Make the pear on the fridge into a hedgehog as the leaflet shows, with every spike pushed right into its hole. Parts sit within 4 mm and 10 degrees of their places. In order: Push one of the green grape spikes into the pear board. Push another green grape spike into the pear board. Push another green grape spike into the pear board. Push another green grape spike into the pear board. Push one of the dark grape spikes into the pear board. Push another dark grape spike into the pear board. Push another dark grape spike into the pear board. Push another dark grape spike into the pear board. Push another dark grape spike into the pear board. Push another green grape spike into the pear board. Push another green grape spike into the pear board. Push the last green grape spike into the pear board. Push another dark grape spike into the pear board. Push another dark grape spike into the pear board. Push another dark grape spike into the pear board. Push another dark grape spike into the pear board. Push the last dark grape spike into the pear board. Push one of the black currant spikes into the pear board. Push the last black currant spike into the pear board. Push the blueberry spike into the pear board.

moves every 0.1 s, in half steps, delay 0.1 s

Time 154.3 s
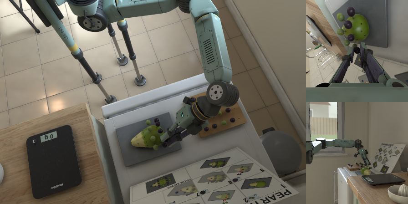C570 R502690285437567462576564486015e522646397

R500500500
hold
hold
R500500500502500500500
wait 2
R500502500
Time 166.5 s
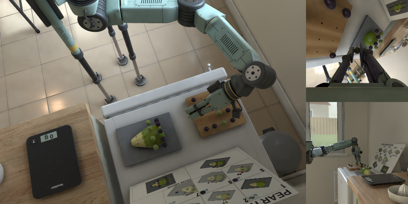C570 R524688308433572481451438439015e524665397

R474514503474522505500
R474514501472522505500
R474514499472520505500
R474514499472520503500
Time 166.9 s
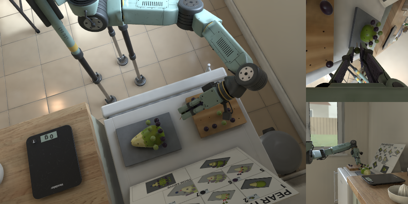C570 R518691308428566478444426462015e524673400

R472518499472520503500
R472518497470518503500
R474514495470518505500
R476512493470518503500
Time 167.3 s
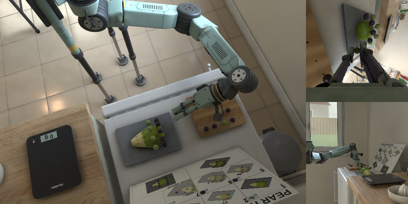C570 R512694308424559475442420487015e523682402

R478514491470518503500
R478516489474514503500
R483514487482510501500
R485510487490506500500
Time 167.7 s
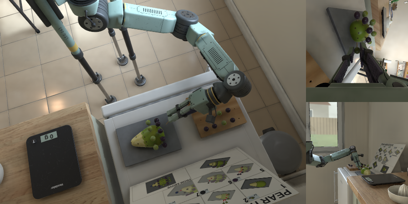C570 R507697306419552472443418511015e521691401

R488506489
hold
R498500498
hold
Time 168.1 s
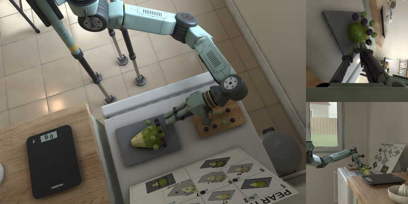C570 R505698304419552472443419514015e520693400

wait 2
R498500500
hold
R498502498
R496502498
R496502498
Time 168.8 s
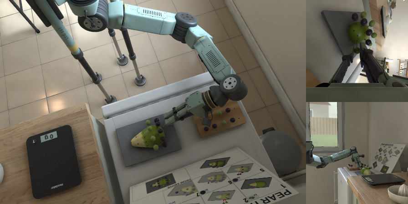C570 R505698304419552472443419514015e520693400

R498500498
R498500498
R496500498
R496500498
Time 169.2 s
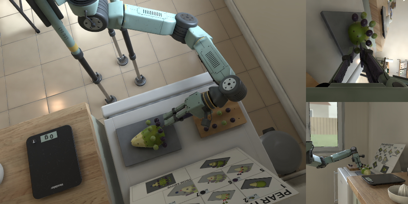C570 R504698303419552472443419514015e520693400

R498502498
R498502496500502502500
R498502496
R496502496500504502500
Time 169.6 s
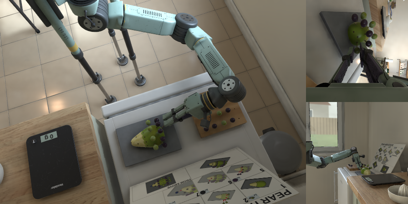C570 R504699303419551473444418514015e520693399

R496504496
R494504494
R494504494500502500500
R494504494
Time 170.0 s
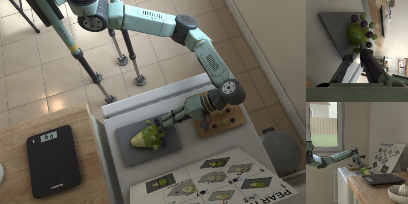C570 R503699302418551474445418515015e520693398

R492504494
R492504494
R492504494
R492504494
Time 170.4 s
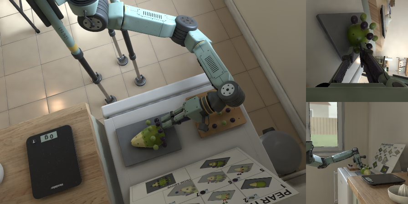C570 R502700301418551475445418516015e520693397

R494504496
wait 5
R496504498
R498502498
hold
R500502500
hold
hold
hold
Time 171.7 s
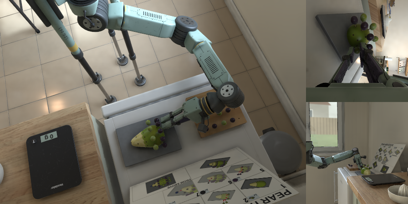C570 R502700300417550475445418516015e520694396

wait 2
R500502500500500500514
R500502500500500500505
R500500500
hold
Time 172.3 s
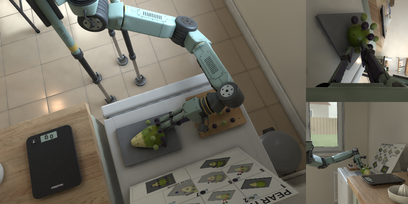C570 R502700300417550475445418516021e520694396

R502498500
R504498500
R506494502
R508492504
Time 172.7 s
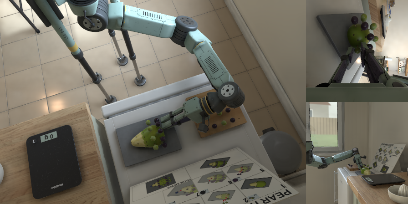C570 R502700300417550475445418516021e520694396

R512492505
R516490505
R514490503
R510494500
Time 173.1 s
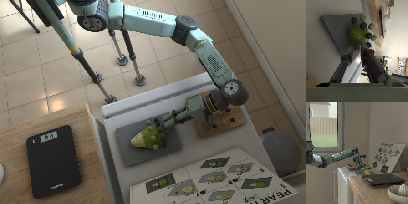C570 R505698301417550475445418516021e520692396

R506498500
hold
hold
hold
R504496502500500496504
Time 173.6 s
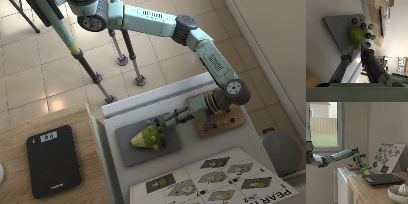C570 R506697301417550475445418516021e520691396

R512490503502502492500
R520484505503504484500
R528482507503508476500
R534480510505510470500e512430493
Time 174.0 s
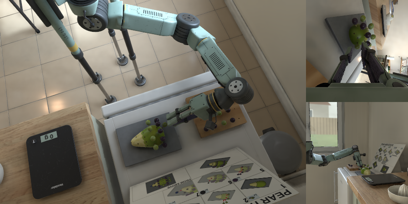C570 R509695302420556477440421516025e521687395

R536480508505510468500e512414495
R538482506506510466500e508410494
R538484506508510466500e504414492
R536486506507512468500e498418492
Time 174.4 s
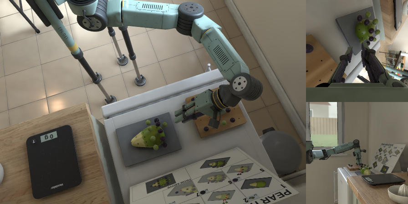C570 R516691304434574485425436518025e524670394

R536486508507512468500e494420492
R536490506507512468500e490426492
R538492506507512468500e488430489
R536492506507512470500
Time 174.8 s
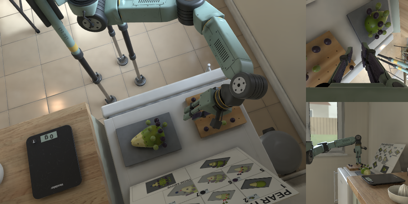C570 R524689305452588495414455522025e523653391

R536492506507512468500
R534492504509512468500
R534492504511512471500
R534496506511514471500
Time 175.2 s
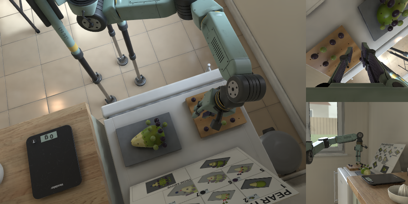C570 R532687306473596504408473528025e520644389

R534502506509514470500
R532504503509512470500
R532504502511512469500
R532504503513514469500
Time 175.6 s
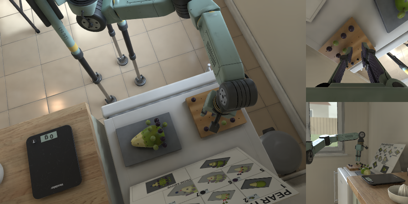C570 R539687307495599513407491536025e518638386

R530508505513514471500
R526512503513512473500
R522516503513512473500
R516520503511512473500e498498494
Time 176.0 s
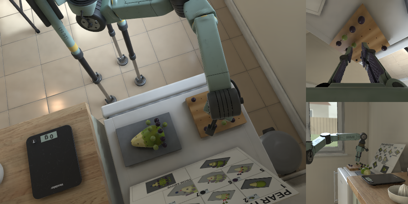C570 R546688308519596522411507545025e517635383

R510524502511510476500
R504530500507506486500
R502530500
R500522500
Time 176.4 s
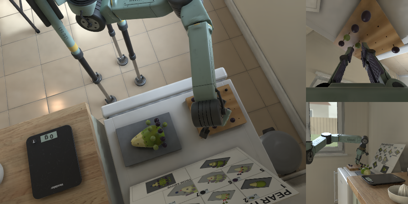C570 R548694309536589528416517552025e516635381

R500516500
R498508500
hold
hold
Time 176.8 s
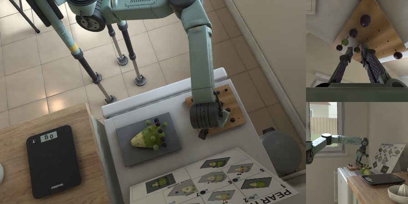C570 R548697309536589528416518552025e517636381

hold
hold
R502502500
R504504502
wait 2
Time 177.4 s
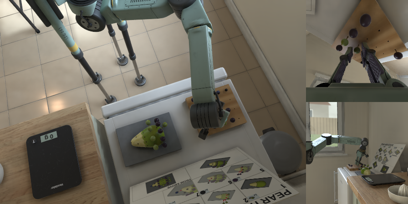C570 R548698309536589527416517552025e517637382

hold
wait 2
R500500500500500500487
hold
hold
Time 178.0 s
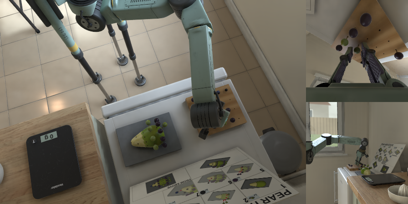C570 R549698309536589527416517552022e517637382

hold
hold
hold
hold
hold
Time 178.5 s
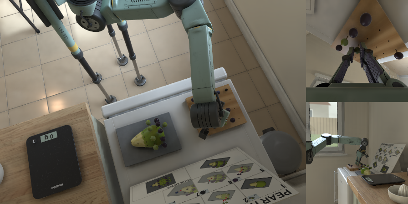C570 R549698309536589528416517552015e517637382

R500492500
R500480500
R500464500500500502500
R500454498502502504500
R494454494503508514500
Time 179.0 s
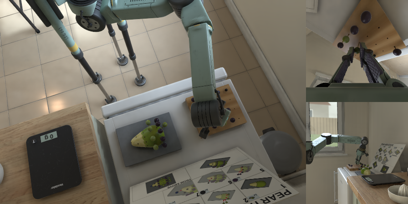C570 R548694309535590527416517552015e516635382

R485462487505512526500
R479474485504514532500
R473484481502514532500
R471490481500514532500
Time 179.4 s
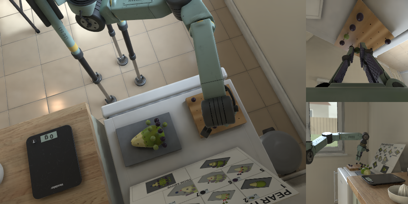C570 R546685307522594527419502559015e515634378

R471494479500514532500
R471498479500514532500
R469504477498516532500
R467508474497516532500e493510472
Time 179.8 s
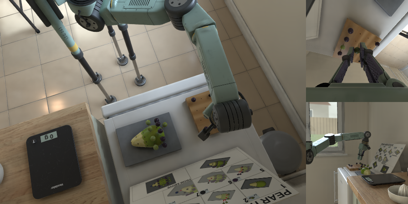C570 R539684302501596527428483567015e514637372

R465512474495514532500
R467512474495514530500e493512474
R469514477495514532500e491512474
R467514476493514532500
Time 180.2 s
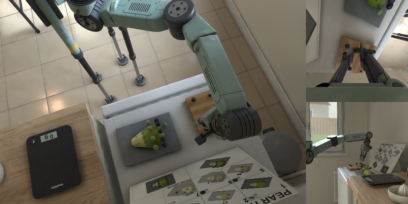C570 R532686297482595524442469575015e513640366

R463516476491514532500e493522478
R465518476489514529500
R467516476489512529500e497524480
R465520478489512531500
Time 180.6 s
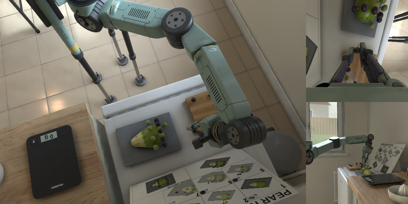C570 R525689291462590521458463583015e512645361

R465526480487512531500
R465526482485512529500
R467524488485510527500
R468518495487508525500
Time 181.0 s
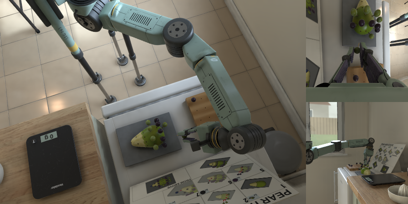C570 R517694287444581517475464590015e512652358

R472516501491506520500
R476510501496504510500
R484506501
R490502502
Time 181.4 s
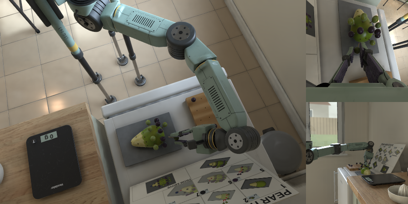C570 R511698286435574515484468593015e514658360

hold
hold
hold
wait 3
R496498502498498502500
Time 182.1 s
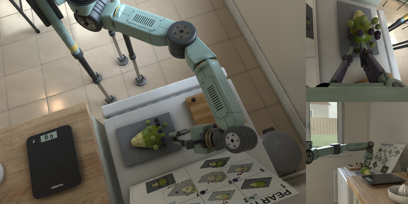C570 R510698287434574515484468593015e514658361

R494498502498496502500
hold
hold
R500502500
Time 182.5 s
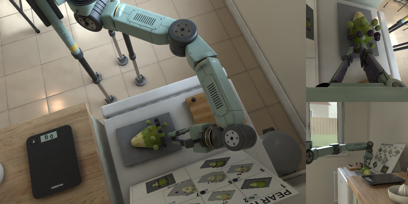C570 R509698287434574513483469593015e515658362

hold
hold
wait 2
R498500502
R496498502
